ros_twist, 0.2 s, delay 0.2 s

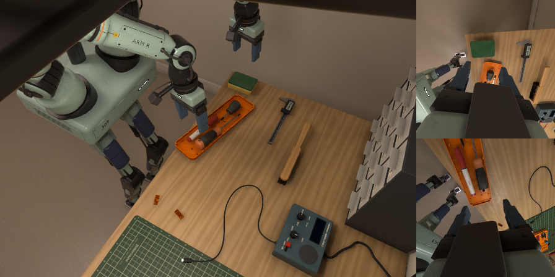R 362 -31 134, 15 -5 -99, 94 -30 16, 77. L 387 266 182, 3 14 -99, 97 -24 0, 66. Camera 661 -476 800, -28 50 -82, 87 48 0

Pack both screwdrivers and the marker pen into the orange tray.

right_twist: {linear: {x: -0.016, y: -0.153, z: 0.051}, angular: {x: 0.07, y: 0.20, z: 0.03}}
right_gripper: {position: 0.094}
left_twist: {linear: {x: 0.000, y: 0.000, z: 0.000}, angular: {x: 0.00, y: 0.00, z: 0.00}}
left_gripper: {position: 0.066}
